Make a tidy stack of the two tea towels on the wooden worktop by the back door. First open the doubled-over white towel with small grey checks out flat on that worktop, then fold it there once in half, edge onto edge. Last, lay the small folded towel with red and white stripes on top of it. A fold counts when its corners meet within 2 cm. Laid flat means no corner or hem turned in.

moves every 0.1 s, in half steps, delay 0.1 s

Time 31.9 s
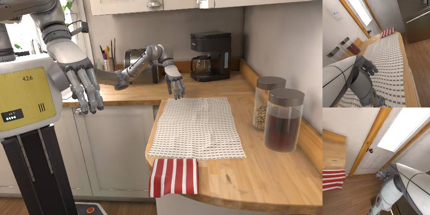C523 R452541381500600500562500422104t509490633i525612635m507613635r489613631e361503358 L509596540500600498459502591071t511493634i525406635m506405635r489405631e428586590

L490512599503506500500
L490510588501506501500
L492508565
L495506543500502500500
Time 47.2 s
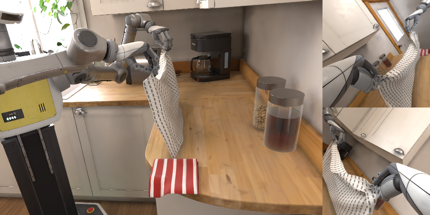C523 R481536439548583529571444543000t519552631i526562636m506558635r489554631e372525358 L495536557533588467439547564000t520444629i527434636m506440635r489444631e422578595

R401478507499500504500t504532480e451484464 L398478507490500493500t503473482
R411500506497498506500t504532480e460498469 L411502506494502497500t503473482
R445548502496498507500t504532480e480522480 L445548502501502504500t503473482
R484584502497500509500t504532480 L486582497509502511500t503473482
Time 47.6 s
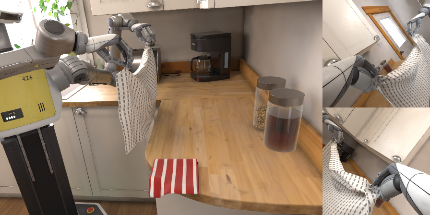C523 R464537439546584527572446544000t519552631i526562636m506558635r489554631e363525350 L477537557536586464440551562000t520444629i527434636m506440635r489444631e413586595

R523590502t504532480 L525586497513502513500t503473482
R550576501500502500500t504532480 L555570498513502513500t503473482
R569550498501502496500t504532480 L578546497510500510500t503473482
R582530496503504494500t504532480 L592526494507500507500t503473483
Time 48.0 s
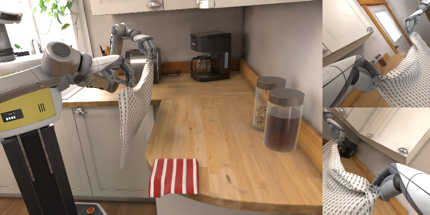C523 R472553439545585527574448543000t519552631i526562636m506558635r489554631e370539353 L486552557527591470437540566000t520444629i527434636m506440635r489444631e415590593

R588520496504504493500t504532480 L598516494509498506500t503473483
R589520497504504490500t504532480 L599516496509498506500t503473482
R589520497504506490500t504532480 L600516494507500504500t503473482
R589520497504506490500t504532480 L602516496509500503500t503473482
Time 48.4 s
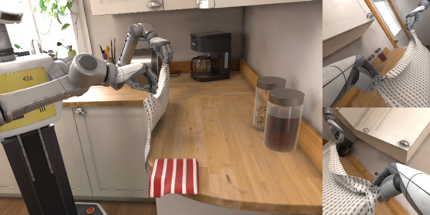C523 R494558439550582528572442539000t519552631i526562636m506558635r489554631e380545363 L510558556521595475435532569000t520444629i527434636m506440635r489444631e427583592

R589520497504506490500t504532480 L602516496509498503500t503473483
R589520497504506490500t504532480 L599516496507498504500t503473483
R590520496504506490500t504532480 L600516494507498504500t503473483
R586520494504506490500t504532480e546496576 L598516494509498503500t503473483i494530487
